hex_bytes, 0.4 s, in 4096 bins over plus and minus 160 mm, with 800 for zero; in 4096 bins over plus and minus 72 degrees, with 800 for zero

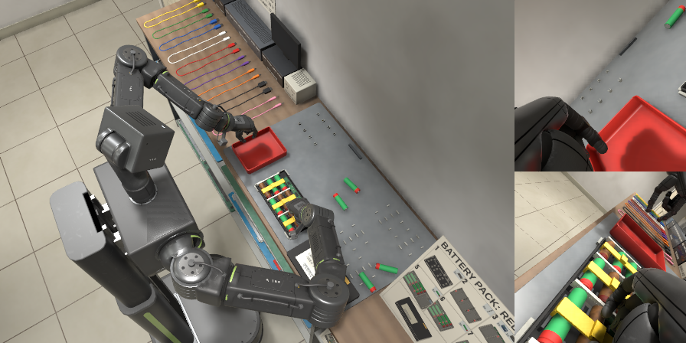R 27 1341 639, -2 100 4, -49 -4 87, 15, tips 14 20 91, 14 59 91, 6 37 63, -9 34 56, -17 33 50. L -121 1269 913, 9 99 4, -92 10 -38, 12, tips 13 -22 105, 13 -57 106, 6 -37 62, -8 -34 55, -18 -33 50. Base. Camera 1370, -6 85 52, 100 7 0

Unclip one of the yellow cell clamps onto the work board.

800800800800800800D7080B8327F98027DE7F9800800800800800800800800800800800800800800800D91800800800800800800800800800800800800800800800800800800
